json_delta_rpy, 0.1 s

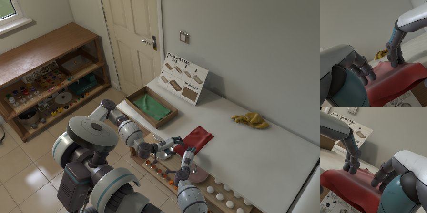R 654 -176 800, 55 30 -78, 76 22 62, 66, tips 21 15 153, 30 101 155, 5 101 154. L 652 -74 799, 57 -26 -78, -77 16 -62, 66, tips 21 -15 153, 30 -101 155, 6 -101 155. Base. Camera -128 -816 2293, 47 53 -71, 71 -70 -6

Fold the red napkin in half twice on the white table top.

{"right": {"position": {"x": -1.2, "y": -0.9, "z": 1.2}, "grip": 0.47, "thumb": {"thumb_x": 0.1, "thumb_y": 3.3, "thumb_z": 0.0}, "index": {"index_x": -0.1, "index_y": -0.9, "index_z": 0.0}, "middle": {"middle_x": 0.0, "middle_y": -1.0, "middle_z": 0.0}}, "left": {"position": {"x": -1.1, "y": 0.2, "z": 1.7}, "grip": 0.47, "thumb": {"thumb_x": 0.0, "thumb_y": -3.6, "thumb_z": 0.0}, "middle": {"middle_x": 0.0, "middle_y": 0.9, "middle_z": 0.0}}}
